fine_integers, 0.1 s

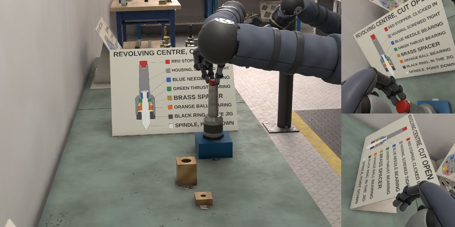R 480 -219 218, 0 0 -100, 99 11 0, 47, tips 15 16 124, 24 78 126, 6 78 125, -10 40 66, -21 39 59. L 512 61 230, 0 0 -100, -89 47 0, 18, tips 15 -28 124, 24 -62 125, 6 -61 126, -10 -40 66, -21 -39 59. Base. Camera -118 1423 609, 47 -83 -31, -87 -49 -3
48048,-21882,21838,-20875,-23411,23,4696,1512,1576,12440,2382,7760,12567,633,7783,12545,-990,4001,6627,-2103,3946,5931,51248,6074,23021,16218,-26857,-11,1804,1490,-2821,12441,2413,-6189,12497,601,-6060,12565,-1024,-4038,6627,-2129,-3892,5929,0,0,0

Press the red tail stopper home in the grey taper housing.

48054,-21890,21832,-20874,-23410,23,4663,1522,1551,12437,2379,7766,12565,630,7789,12541,-995,3993,6627,-2076,3943,5926,51242,6081,22991,16219,-26853,-17,65,1589,-4049,12137,2307,-5417,12394,600,-5682,12357,-1024,-4038,6327,-2079,-3942,5679,1,-1,3
